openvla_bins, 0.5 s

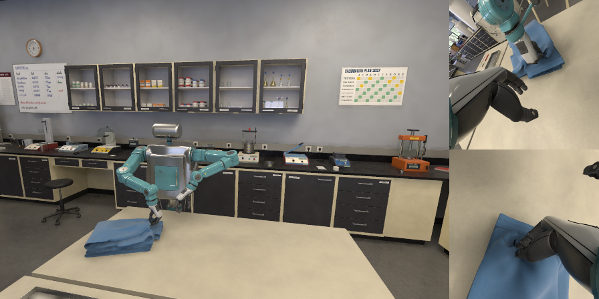R -472 470 1353, -53 81 24, 83 55 -5, 0, tips 14 36 125, 21 48 125, 3 48 126. L -261 377 1338, 7 97 23, 84 -18 51, 51, tips 15 -14 125, 21 -80 125, 4 -80 125. Base. Camera 778, 1 -98 -18

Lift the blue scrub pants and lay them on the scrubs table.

128 110 125 127 125 124 0 128 128 128 128 128 128 128 128 128 128 128 128 128 128 128 136 128 128 128 128 128 128 128 128 128 128 128 128
